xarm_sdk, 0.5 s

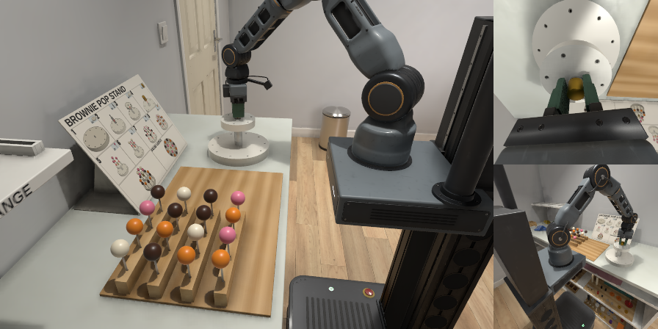R 471 -241 153, 0 0 -100, -24 97 0, 25. Base. Camera 295 760 539, 13 -85 -50, -99 -14 -1
arm.set_servo_cartesian([471.2, -241.1, 152.6, -179.8, -0.1, -166.1])
arm.set_gripper_position(229)
base.move(0.0, 0.0, 0.0)

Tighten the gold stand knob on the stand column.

arm.set_servo_cartesian([471.7, -240.0, 150.5, -179.8, -0.1, -198.2])
arm.set_gripper_position(338)
